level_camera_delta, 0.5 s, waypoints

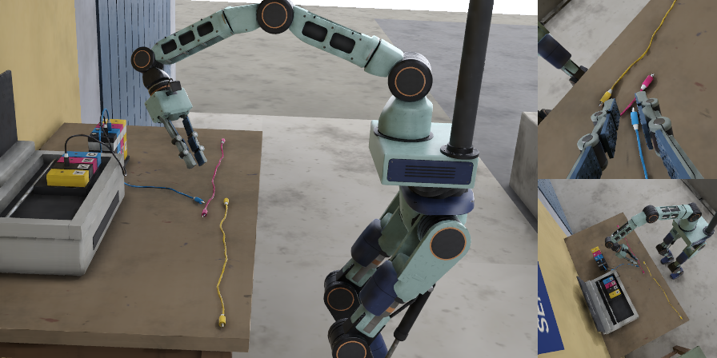R -160 622 1685, 47 74 -47, -68 -4 -74, 24. Base. Camera 737, 2 37 93, 100 -4 0

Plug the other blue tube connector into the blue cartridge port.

R503569496494505488500 B500500500
